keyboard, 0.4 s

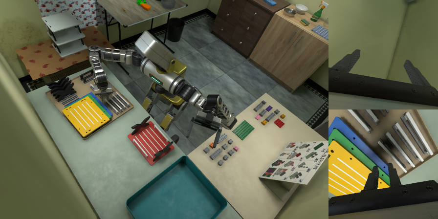R -265 1155 878, 0 100 -1, 97 0 26, 24. L 260 786 412, -34 17 -92, 94 0 -35, 110. Base. Camera 1268, 10 81 58, 99 -12 0

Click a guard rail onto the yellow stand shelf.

R> a53 f18 w71 q18
